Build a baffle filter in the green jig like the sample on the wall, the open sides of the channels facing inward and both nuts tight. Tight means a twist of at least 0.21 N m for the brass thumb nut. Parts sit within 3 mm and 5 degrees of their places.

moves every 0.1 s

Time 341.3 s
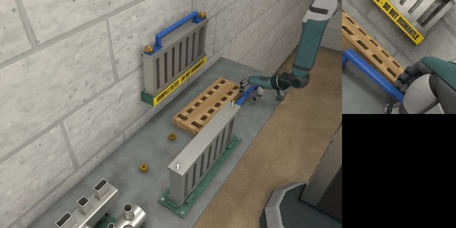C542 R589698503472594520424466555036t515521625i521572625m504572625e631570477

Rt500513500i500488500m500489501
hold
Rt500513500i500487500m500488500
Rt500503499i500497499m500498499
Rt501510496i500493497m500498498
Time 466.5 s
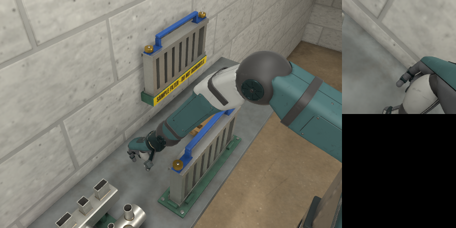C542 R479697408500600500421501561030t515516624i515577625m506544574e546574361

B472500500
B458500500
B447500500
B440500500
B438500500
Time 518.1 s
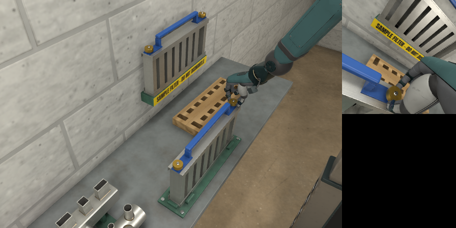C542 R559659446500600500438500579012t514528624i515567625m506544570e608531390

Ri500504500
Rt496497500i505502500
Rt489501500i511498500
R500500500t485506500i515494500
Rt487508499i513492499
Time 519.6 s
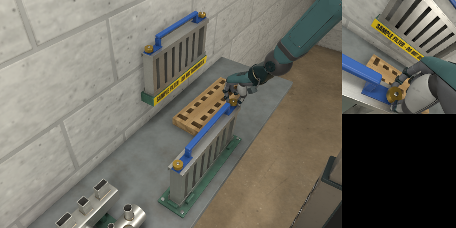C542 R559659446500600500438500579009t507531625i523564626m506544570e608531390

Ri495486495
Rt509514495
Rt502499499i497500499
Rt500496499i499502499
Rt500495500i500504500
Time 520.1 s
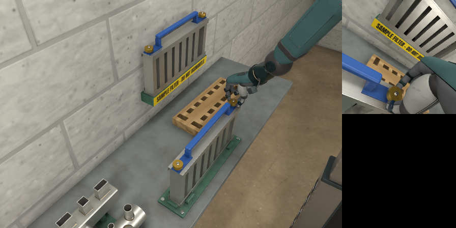C542 R559659446500600500438500579014t515527624i515568625m506544570e608531390

Rt497496500i503503500
Rt491499500i508500500
Rt486504500i513496500
Rt486508500i514492500
Rt492509500i509492500
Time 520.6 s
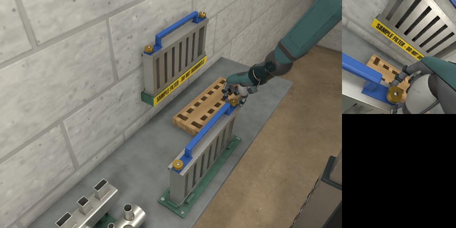C542 R559659446500600500438500579015t503526624i526568625m506544570e608531390

Rt501511500i500490499
Rt508513499i493487497
Rt511513498i492486495
Rt511507499i494489496
Ri494490496
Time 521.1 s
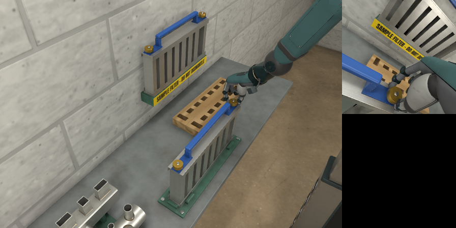C542 R559659446500600500438500579001t501536624i529560625m506544570e608531390

Rt512507499i493490496
Rt512508497i493489495
Rt513509497i493489495
Ri493488495
Rt512512496i494487495
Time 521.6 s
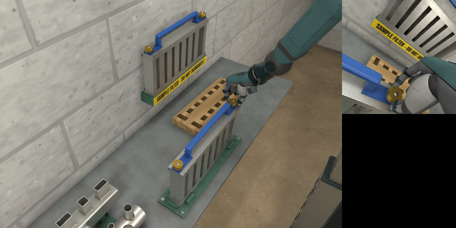C542 R559659446500600500438500579009t508530624i522565625m506544570e608531390

Rt511513496i496487496
Ri498486496
Rt503498500i498501500
Rt501495499i499504499
Rt499495499i501504499
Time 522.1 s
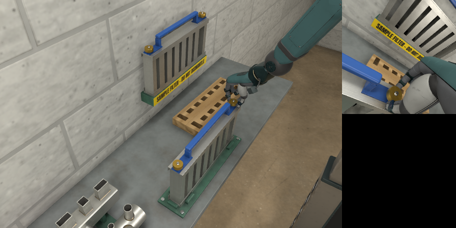C542 R559659446500600500438500579015t515526624i515568625m506544570e608531390

Rt494498500i506502500
Rt487502500i511498500
Rt484507500i514494500
Rt488508500i511492500
Rt497509500i503491500
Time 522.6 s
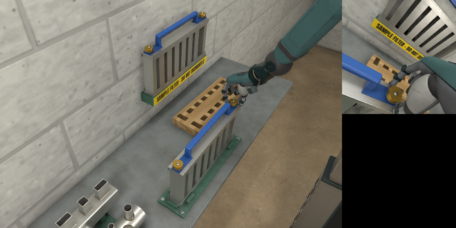C542 R559659446500600500438500579011t498529624i531565625m506544570e608531390

Rt506512499i496488498
Rt511514498i492486496
Rt512508499i493489496
hold
Rt512507499i494489496
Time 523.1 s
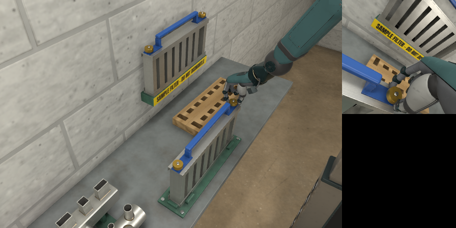C542 R559659446500600500438500579004t502534624i528561625m506544570e608531390

Rt512508498i494489495
Rt513509497i493489495
Rt513510496i493488495
Rt513511496i493488495
Rt512513496i495487495
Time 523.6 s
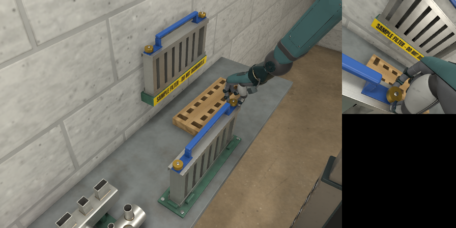C542 R559659446500600500438500579011t509529624i520565625m506544570e608531390

Ri497486496
Rt503499500i497500500
Rt502496500i499503500
Rt501495500i500504500
R500500500t497497500i503502500
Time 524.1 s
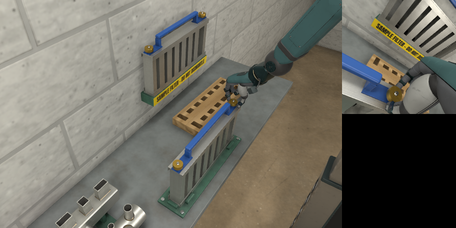C542 R559659446500600500438500579017t515525624i515569625m506544570e608531390

Rt490500500i509499500
Rt485505500i514495500
Rt486508499i514492499
Rt493509499i507492499
Rt503511499i499490498
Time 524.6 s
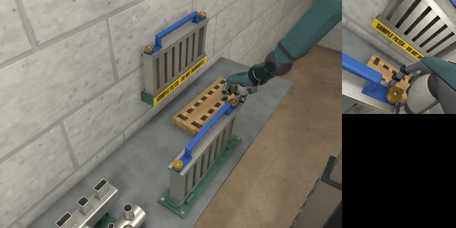C542 R559659446500600500438500579008t498530624i532563625m506544570e608531390

Rt510513499i493487497
Rt511513499i492486496
Rt512508500i493489497
Rt512507499i493489496
Rt513508498i493489495
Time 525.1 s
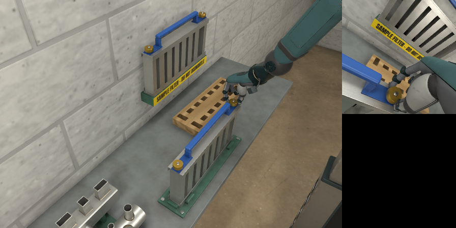C542 R559659446500600500438500579004t502534624i528562626m506544570e608531390

Rt513508497i493488495
Rt513510497i493488495
Rt513511496i493487495
Rt512512496i494486495
Rt511513496i496486495
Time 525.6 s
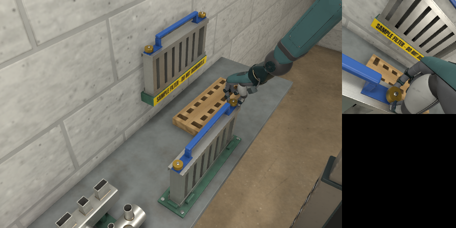C542 R559659446500600500438500579011t510529624i518566625m506544570e608531390

hold
Rt503497500i499502500
Rt502494500i500504500
Rt500495500i502504500
Rt493498500i507501500
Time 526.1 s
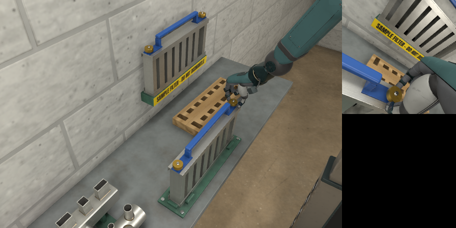C542 R559659446500600500438500579018t514524624i515570625m506544570e608531390

Rt487503500i513497500
Rt485507500i514493500
R500500500t490509500i510492500
Rt499510500i502490499
Rt508513499i495487497
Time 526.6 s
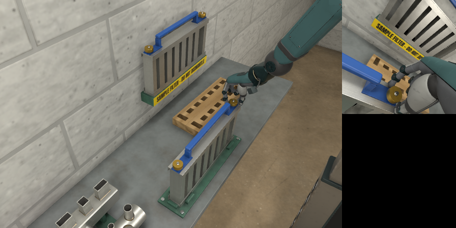C542 R559659446500600500438500579006t498532624i532562625m506544570e608531390

Rt511514498i492485495
Rt511508499i492489496
Rt512507499
Ri493489496
Rt512509497i493489495
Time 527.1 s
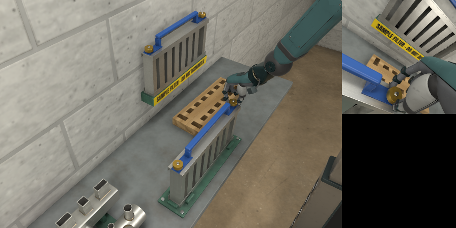C542 R559659446500600500438500579005t503533624i528562626m506544570e607531390

Rt512510497i493488495
Rt512510496i493488495
Rt512512496i494487495
Rt511513496i495486495
Rt510514496
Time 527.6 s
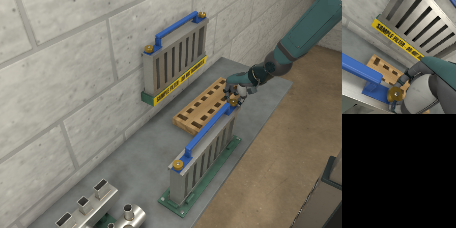C542 R559659446500600500438500579011t510529624i518566625m506544570e607531390

Rt504498500i497501500
Rt503495500i498504500
Rt503495500i499504500
Rt497497499i504502499
Rt490501500i511498500
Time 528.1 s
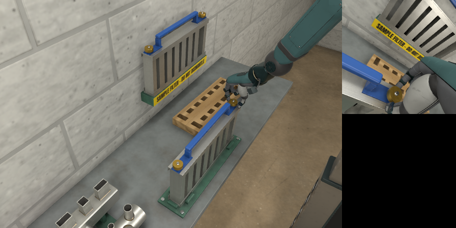C542 R559659446500600500438500579018t513524624i516570625m506544570e607531390

Rt485506500i514494500
Rt487508500i513492500
Rt495509500i505491499
Rt504511500i497489498
Rt510514498i492486496
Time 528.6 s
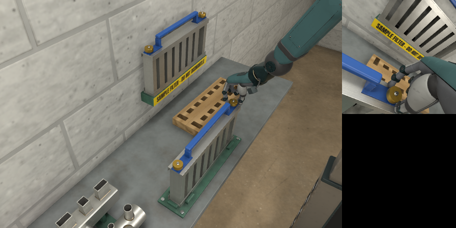C542 R559659446500600500438500579003t499534624i531561625m506544570e608531390

Rt512509499
Ri493489496
Rt512507499
Rt513507498i493489495
Rt514508497i493489495
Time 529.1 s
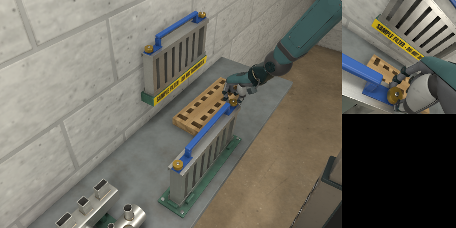C542 R559659446500600500438500578004t501534624i527561625m506544570e607531390

Rt515509497i493489495
Rt515510497i493489495
Rt515511497i493488496
Rt515512497
Rt510497501i495500500
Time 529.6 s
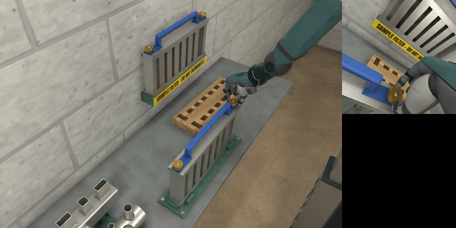C542 R559660446500600500438500578009t506531623i517565625m506544570e607531390

Rt508494501i498503500
Rt507493501i499505500
Rt501496500i502503500
Rt493499500i509500500
Rt487504500i514496500
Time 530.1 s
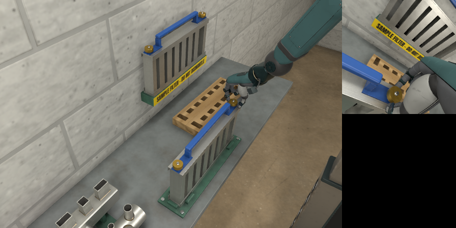C542 R559659446500600500438500579019t511523624i518570625m506544570e607531390

R500500500t485508500i514493500
Rt491509499i508492499
Rt501511499i500490498
Rt509513499i494487497
Rt511513499i492486496
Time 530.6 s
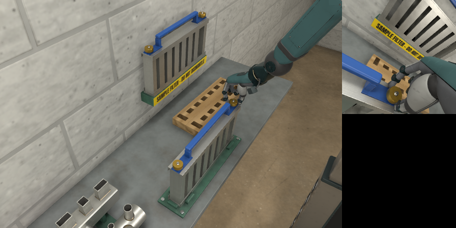C542 R559659446500600500438500579002t501535624i531560625m506544570e607531390

Rt511507500i493489497
Rt511507499
Rt512507498i494489495
Rt513508497i493489495
Rt514508497i492490495
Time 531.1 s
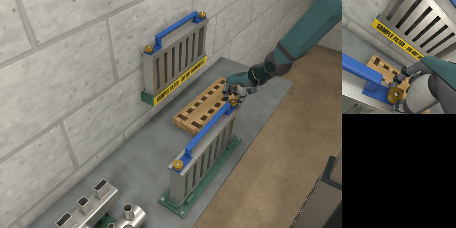C542 R559659446500600500438500578004t502534623i526562625m506544570e607531390

Rt514509497i492489495
Rt515510497i493488495
Rt516511497i495487496
Ri497487496
Rt511509498i498490497
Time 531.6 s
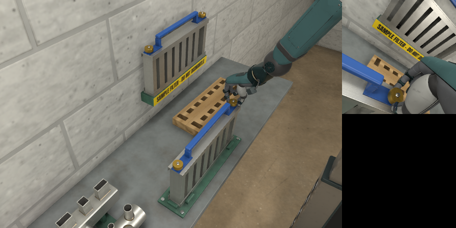C542 R558659446500600500438500578010t505530623i517565625m506544570e607531390

Rt510501500i498498499
Rt510494501i498505500
hold
hold
Rt501498500
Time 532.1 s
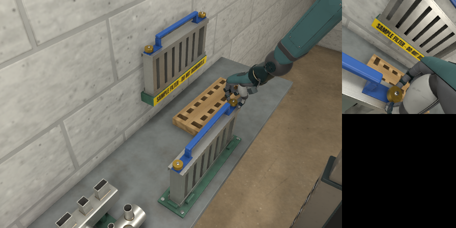C542 R559659446500600500438500579018t515524624i515570625m506544570e607531390

hold
Rt500501500
Rt500500501m500500501
Rm500499503
Rt500499500m500499503
Rt500498500i500502500m500500502
R500501500m500501502
hold
